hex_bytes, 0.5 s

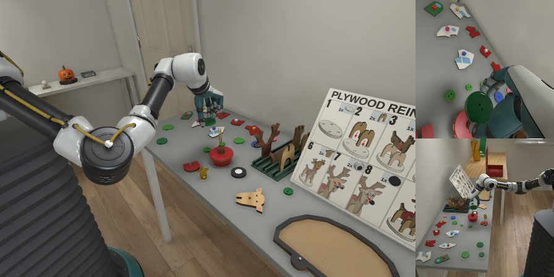R -30 354 755, 1 100 -3, 41 2 91, 54, tips 15 11 124, 23 79 125, 6 80 125, -10 40 63, -21 39 57. Base. Camera 1297, -4 50 87, 100 8 0

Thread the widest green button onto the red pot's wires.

6427B485A7C880C77C967800800800800800800800800800800800800800800800800800800
